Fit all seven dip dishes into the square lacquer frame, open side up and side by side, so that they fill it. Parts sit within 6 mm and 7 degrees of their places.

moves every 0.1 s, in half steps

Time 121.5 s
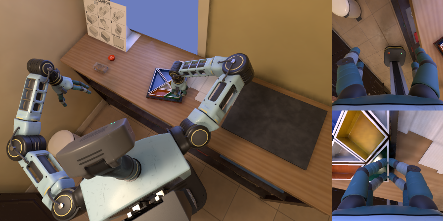C564 R489733378502600499598498480000t518494630i519507631m481507630r481494630e547640342 L361676352501600497588500547112t519566631i519434631m481434631r481566631e350645280

R499506496
R499506496
R502504498
hold
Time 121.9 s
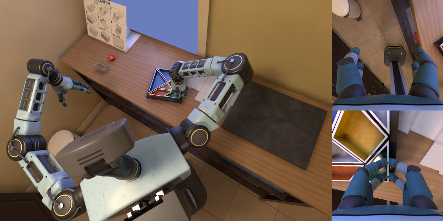C564 R489734378502600499598498480000t518494630i519507631m481507630r481494630e546640343 L361676352501600497588500547112t519566631i519434631m481434631r481566631e350645280

R502500498
R500500498
hold
hold
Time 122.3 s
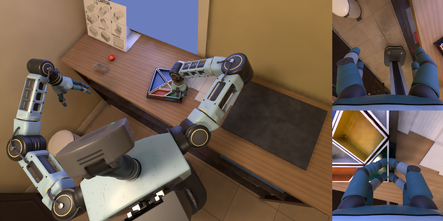C564 R489734378502600499598498480000t518494630i519507631m481507630r481494630e546640343 L361676352501600497588500547112t519566631i519434631m481434631r481566631e350645280

hold
R499498496t500521488i500464472m500466473r500533475
Rt500507497i500486493m500487493r500513494
Rt500499500i500501500m500501500r500499500
Rt500497500i500503500m500503500r500497500
Rt500496500i500505500m500504500r500495500
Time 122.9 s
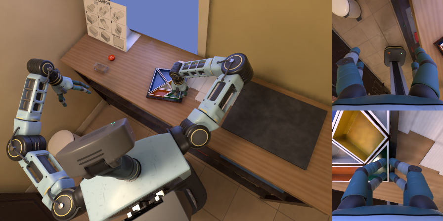C564 R489734378502600499598498480003t518491631i519510631m481510631r481491631e546640343 L361676352501600497588500547112t519566631i519434631m481434631r481566631e350645280

Rt500493500i500507500m500507500r500493500
Ri500505500
Rm500503500
hold
hold
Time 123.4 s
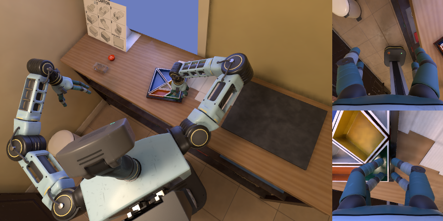C564 R489734378502600499598498480015t518485631i519516631m481516631r481485631e546640343 L361676352501600497588500547112t519566631i519434631m481434631r481566631e350645280

R500490498
R500478498
R500462498
R502454498
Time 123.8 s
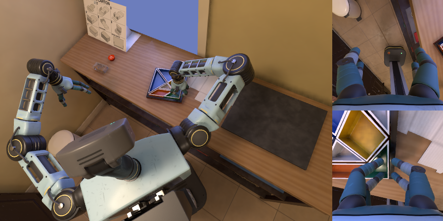C564 R489730378502600499598498480015t518485631i519516631m481516631r481485631e547640342 L361676352501600497588500547112t519566631i519434631m481434631r481566631e350645280

R502464498
hold
hold
hold
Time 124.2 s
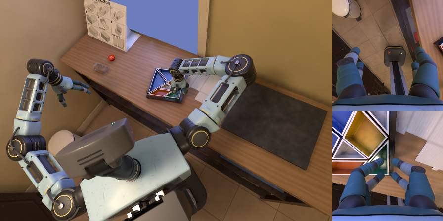C564 R490727378502600499598498480015t518485631i519516631m481516631r481485631e549639340 L361676352501600497588500547112t519566631i519434631m481434631r481566631e350645280

R500498498
R500494498t500493500i500506500m500506500r500494500
R502470498500506500500t500482500i500518500m500518500r500482500
R506446497500512500500t500471500i500529500m500529500r500471500
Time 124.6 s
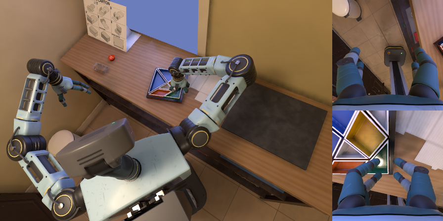C564 R490725378502600499598498479038t518472631i519526632m481526631r481474632e549639340 L361676352501600497588500547112t519566631i519434631m481434631r481566631e350645280

R510432497500522498500t500466500i500536500m500536500r500464500e523504480
R516434496498532498500t500470500i500535499m500535500r500465499e523508480
R517444495498540498500r500476499
R519452495498544498500t500489500
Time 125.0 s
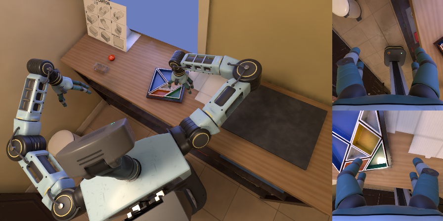C564 R492714378502600498592498461109t518438631i519563632m481563632r481437632e554641336 L361676352501600497588500547112t519566631i519434631m481434631r481566631e350645280

R521458495498546498500
R521460495498546498500t500498500
R521464495498548498500
R521468495500546498500
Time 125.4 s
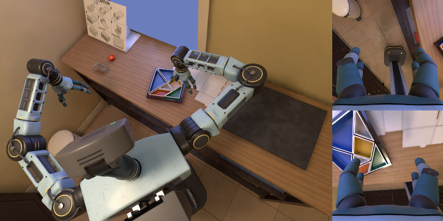C564 R496708377501600496577497437112t518434632i519566631m481566631r481434631e557644333 L361676352501600497588500547112t519566631i519434631m481434631r481566631e350645280

R523470494500546498500
R523470494500546498500
R523470494500546498500
R523470494500546498500
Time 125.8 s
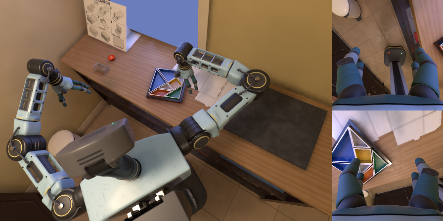C564 R500703377500600496557496418112t518434631i519566631m481566631r481434631e560649331 L361676352501600497588500547112t519566631i519434631m481434631r481566631e350645280

R523470494500546498500
R523470494500546498500
R523470494500544498500
R521470493500542500500
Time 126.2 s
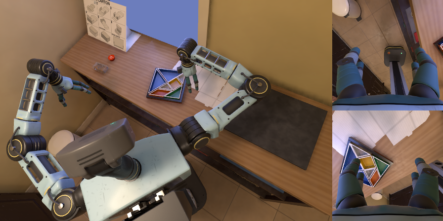C564 R503698376500600496533496406112t518434631i519566631m481566631r481434631e561654329 L361676352501600497588500547112t519566631i519434631m481434631r481566631e350645280

R519472493500538500500
R517474493500534500500
R514474496500528498500
R512474496500524498500
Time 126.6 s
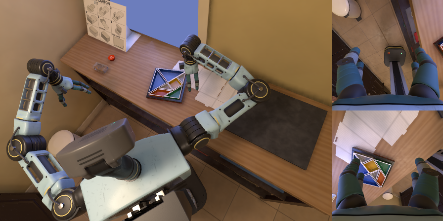C564 R506693375499600496514496401112t518434631i519566631m481566631r481434631e562658328 L361676352501600497588500547112t519566631i519434631m481434631r481566631e350645280

R508474497500518498500
R507476495500512500500
R503480495500508500500
R501486496
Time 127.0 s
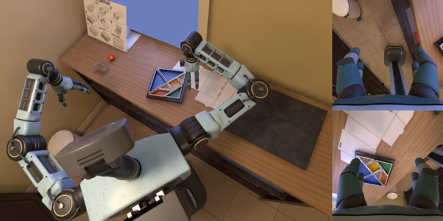C564 R507690375498600496507496400112t518434631i519566631m481566631r481434631e562658328 L361676352501600497588500547112t519566631i519434631m481434631r481566631e350645280

R499490496
hold
hold
hold
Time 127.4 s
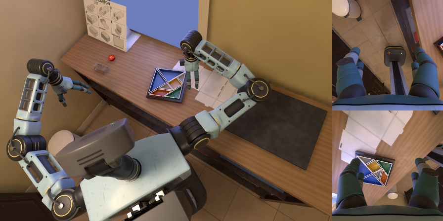C564 R507689375499600496506496400112t518434631i519566631m481566631r481434631e562657328 L361676352501600497588500547112t519566631i519434631m481434631r481566631e350645280

hold
hold
hold
hold
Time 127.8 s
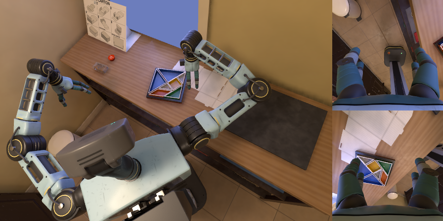C564 R507689375499600496506496400112t518434631i519566631m481566631r481434631e562657328 L361676352501600497588500547112t519566631i519434631m481434631r481566631e350645280

hold
hold
hold
hold
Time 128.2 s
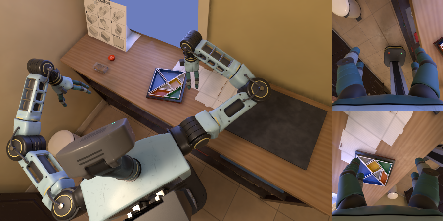C564 R507689375499600496506496400112t518434631i519566631m481566631r481434631e562657328 L361676352501600497588500547112t519566631i519434631m481434631r481566631e350645280

done
